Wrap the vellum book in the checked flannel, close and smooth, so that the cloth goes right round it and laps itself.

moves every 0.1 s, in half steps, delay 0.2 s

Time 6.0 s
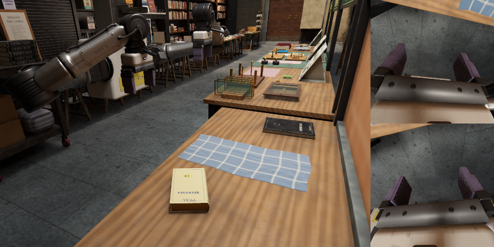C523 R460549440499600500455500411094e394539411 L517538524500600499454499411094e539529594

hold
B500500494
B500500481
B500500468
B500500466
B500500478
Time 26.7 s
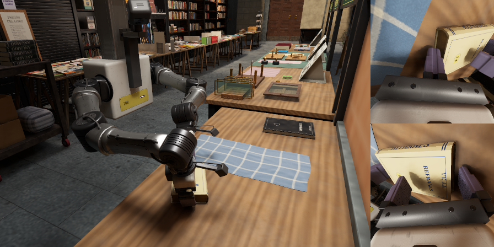C523 R497611393511592539501539408094e424576420 L499614426510583446489447416000e508576531

R501502513 L499498487
L497498486
hold
R505500515 L496498490
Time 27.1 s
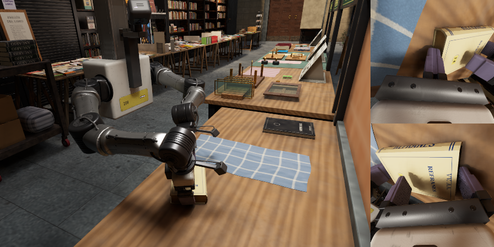C523 R496611394511592537500537407094e422577419 L499613425510584447490448415000e506576530

hold
hold
R506500516 L496498488
hold
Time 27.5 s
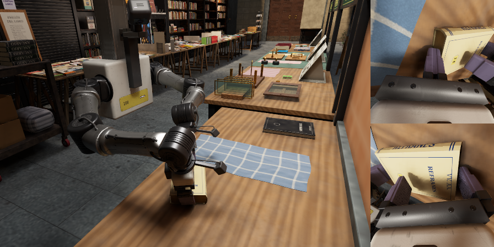C523 R496611394511593536500536407094e422577419 L499613425510584447490448415000e506576530

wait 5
R506500518 L496498488
hold
hold
hold
R506498518 L496496488
R506496516 L496494488
R506492516 L496490488
R506488516 L496488488
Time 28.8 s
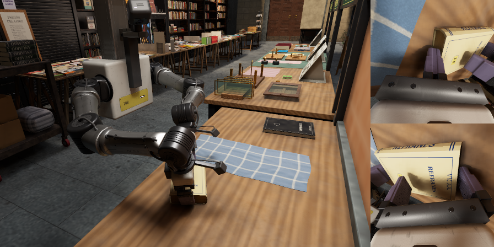C523 R496611394511593536500536407094e422577419 L499613425510585447490448415000e506576530

R506486516 L496486488
R506486516 L496486488
R506486518 L496486488
R506486518 L496486488
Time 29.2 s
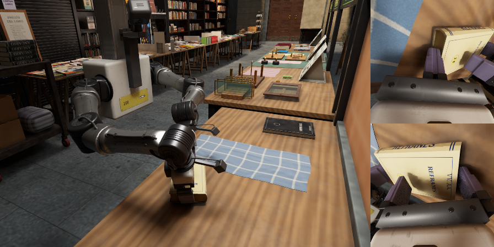C523 R496609394511593536500536407094e422576419 L499611424510584447490448415000e506574530

R506486516 L496488488
R508490516 L496490488
R508494516
L496496488
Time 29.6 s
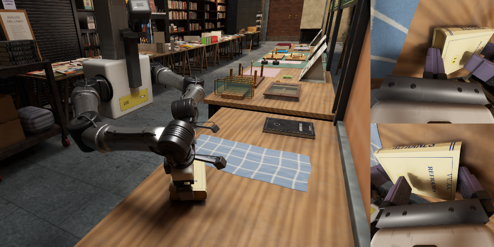C523 R496606394511593536500536407094e422575419 L499609424510584447490448415000e506573529

hold
hold
R508496518 L498496490
R511494520507498499500 L501494492
R514494523507500499500 L509494495496504500500
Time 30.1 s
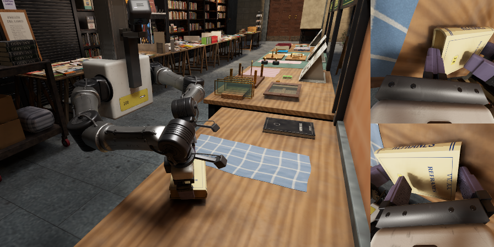C523 R496606394511593536500536407094e422575419 L499608425510584447490448415000e506573530

R517494527 L510494498
R521492528506500500500 L513494501496504500500
R522492531506502500500 L514494502496506500500
R522494531507502499500 L516494502496506500500
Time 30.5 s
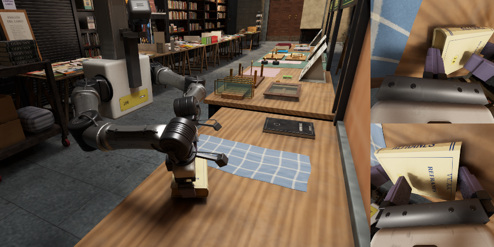C523 R498605395511593536498536407094e423574420 L502607426509584447489448415000e509573532

R524494532505502498500 L518496503496506500500
R525492532505502498500 L520496504496508500500
R529492534507502499500 L523496507496508500500
R528494536507504499500 L525494508496508500500
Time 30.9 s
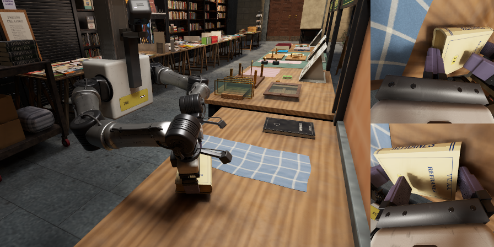C523 R502605399512593535494536407094e425574420 L506607429507584447485448416000e513574535

R530494537505504498500 L526496511496508500500
R529496534505504498500 L523496512496508500500
R531496535505504498500 L525496513497508501500
R532496533505504498500 L527496513497508501500
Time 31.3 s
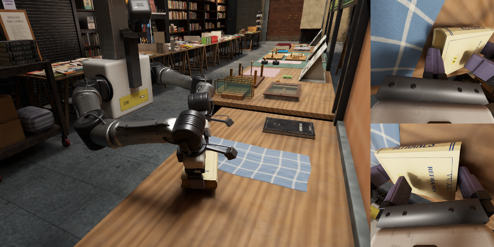C523 R506604403514593535490536407094e428575422 L513606433504584446481448417000e518575540

R532494533505506498500 L529496514497508501500
R532496533505506498500 L530498517497508501500
R532498533505506498500 L530498517497510501500
R532498533503508499500 L531500519497510501500
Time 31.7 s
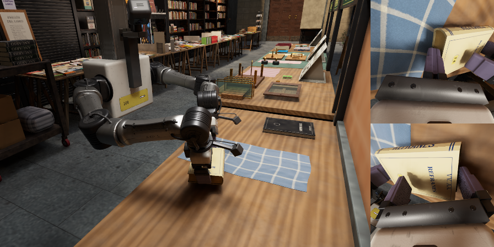C523 R512603408516592535485537408094e431575423 L520606438501584446477448418000e522576545

R532498533503508499500 L533500520497510501500
R533498531503506499500 L531500519498508499500
R533498531503508499500 L531498519498508499500
R533498531503508499500 L533500520497510501500
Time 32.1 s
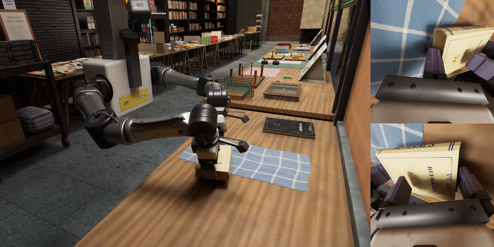C523 R518604413518592534480538409094e435576425 L527606443497584446472447420000e526577550

R531500530503508499500 L533502520497510501500
R531500530501508498500 L531502519498508499500
R530500528501508498500 L531500519498508499500
R530500528501508498500 L531500519498508499500
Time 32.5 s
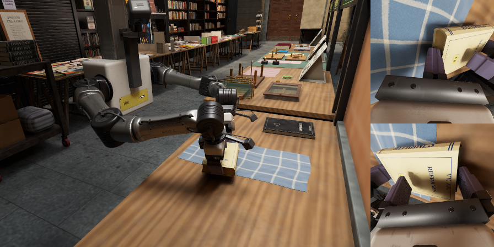C523 R524604418520592533475538411094e439576428 L535607448494584445467447422000e529579554

R530502528503508499500 L531502519498508499500
R528502527503506499500 L530500517500508500500
R528502527501506498500 L528502516499508502500
R526502526500508500500 L526502515497508501500
